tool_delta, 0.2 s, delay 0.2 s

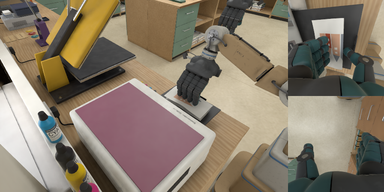R 551 388 1085, 0 100 0, -74 0 -67, 156, tips 0 -96 181, 43 93 184, 14 93 184, -14 93 184, -43 93 184. L 225 524 594, -21 96 -19, 71 28 64, 49, tips 0 39 181, 43 -36 184, 14 -36 184, -14 -36 184, -43 -36 184. Camera 635, 0 67 74, 100 0 0

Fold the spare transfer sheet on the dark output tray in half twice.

R500500500500500500500 L500503473473508499513t500506499i500493499m500493499r500493499l500493499
